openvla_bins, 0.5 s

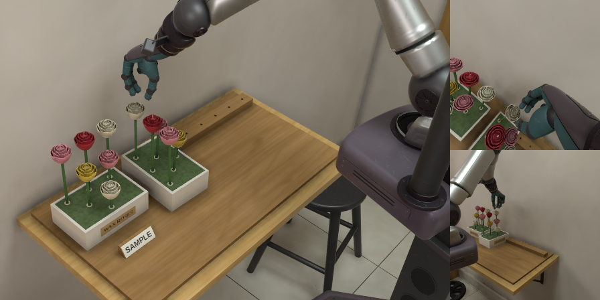R -183 -129 1381, -8 81 59, -84 -37 40, 20, tips 15 29 124, 24 64 125, 6 64 125, -10 40 66, -22 39 60. Base. Camera 1848, 7 -76 -65

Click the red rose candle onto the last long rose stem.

152 133 151 77 161 157 53 128 128 128 128 128 128 128 128 128 128 128 128 128 128 128 128 128 128
